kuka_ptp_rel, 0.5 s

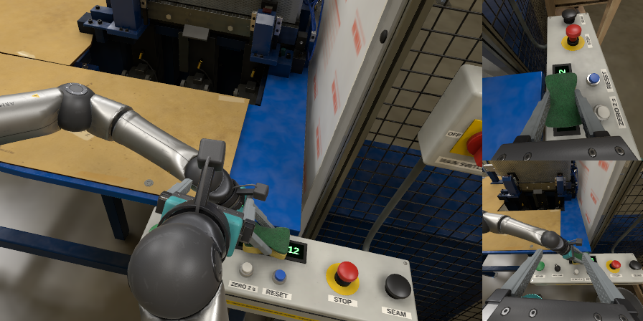R joints 60 53 -25 133 -98 84 29, 393 -92 291, 55 56 -63, 66 -75 -9, 80. L joints 74 18 -93 78 -120 42 25, 548 -78 11, 46 -46 -76, -71 -71 0, 46. Torso joints 280. Camera 220 -332 695, 44 51 -74, 82 -56 10

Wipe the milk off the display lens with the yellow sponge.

R: PTP_REL {A1 0.05, A2 -0.06, A3 -0.05, A4 0.00, A5 -0.04, A6 0.04, A7 0.04}
L: PTP_REL {A1 0.07, A2 -12.30, A3 1.87, A4 -20.41, A5 9.49, A6 -1.63, A7 -12.80}
L: GRIP(43.9)
